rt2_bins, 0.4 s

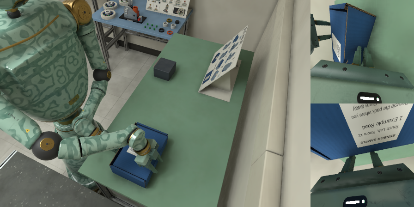R 601 -25 857, 48 5 -88, -9 100 0, 44. L 395 -47 816, 81 7 -58, -57 -6 -82, 8. Base. Camera 772 -327 1726, -32 54 -78, 87 50 -1

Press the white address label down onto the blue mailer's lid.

0 127 128 127 128 128 128 153 128 128 128 128 128 128 234 128 128 128
